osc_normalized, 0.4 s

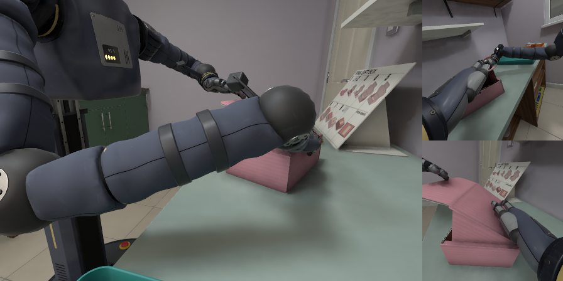R 530 -46 857, -25 57 -78, 65 70 30, 32, tips 54 101 80, 27 143 97, 4 153 102, -18 145 98, -32 104 103. L 357 74 930, 4 -59 -81, -66 59 -46, 30, tips 56 -104 74, 26 -143 97, 4 -154 102, -18 -145 97, -40 -121 88. Base. Camera 496 -507 1011, -22 94 -27, 97 24 1

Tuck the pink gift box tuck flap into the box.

[0.000, 0.000, 0.000, 0.000, 0.000, 0.000, 0.34, 0.000, 0.000, 0.000, 0.000, 0.000, 0.000, 0.000, 0.000, 0.000, 0.000, 0.000, 0.000, 0.000, 0.000, 0.000, -0.047, 0.017, 0.014, 0.012, 0.047, 0.005, 0.38, 0.000, 0.000, 0.000, 0.000, 0.000, 0.000, 0.000, 0.000, 0.000, 0.000, 0.000, 0.000, 0.000, 0.000, 0.000, 0.000, 0.000, 0.000]
